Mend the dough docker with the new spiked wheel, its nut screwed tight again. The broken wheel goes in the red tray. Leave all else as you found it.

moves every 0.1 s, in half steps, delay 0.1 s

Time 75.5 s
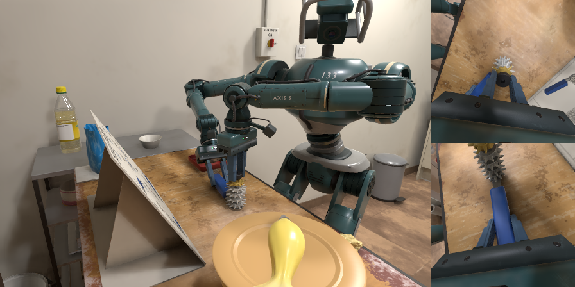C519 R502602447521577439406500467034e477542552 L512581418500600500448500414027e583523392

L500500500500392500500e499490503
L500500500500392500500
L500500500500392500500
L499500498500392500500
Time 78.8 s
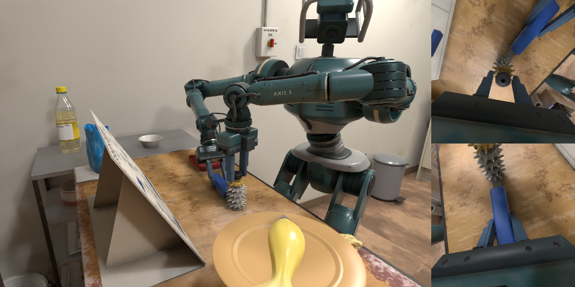C519 R503602447521577439406500467034e477542552 L513581417500600500574500567040e583517393

L500502500500580500500
L499500498500592500500
L499500498500600500500e499508498
L500500500500604500500
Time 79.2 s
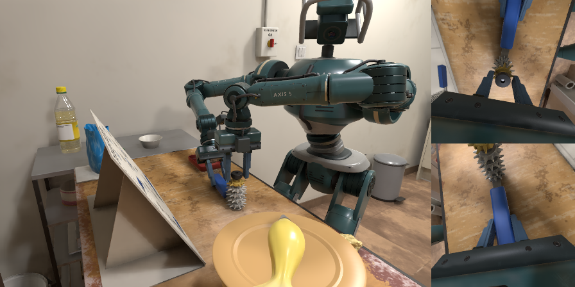C519 R503602447521577439406500467034e477542552 L513581417500600500600500508040e583519392

L500500500500604500500
L500500500500608500500e500506500
L500500500500608500500
L501500502500606500500
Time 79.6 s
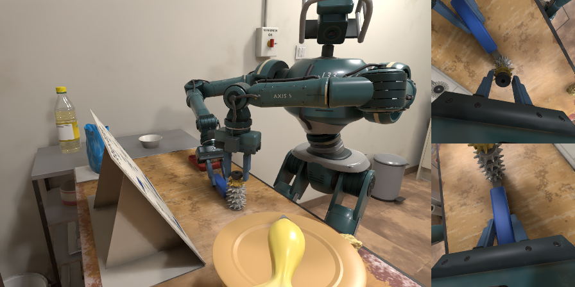C519 R503602447521577439406500467034e477542552 L513581417500600500578500438040e583520392

L500500500500606500500
L500500500500606500500e497504499
L498500501500606500500
L498502501500606500500
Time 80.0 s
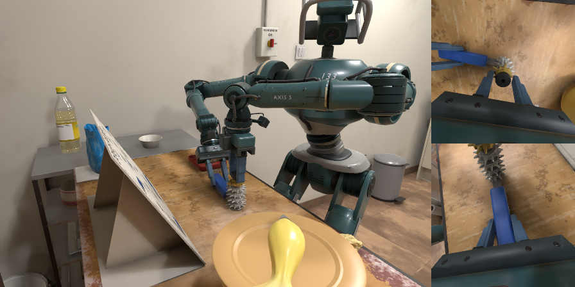C519 R503602447521577439406500467034e477542552 L512581418500600500514500401040e583522392

L500504500500608500500
L500500500498606501500e500502500
L502500499498606501500
L500500500500606500500
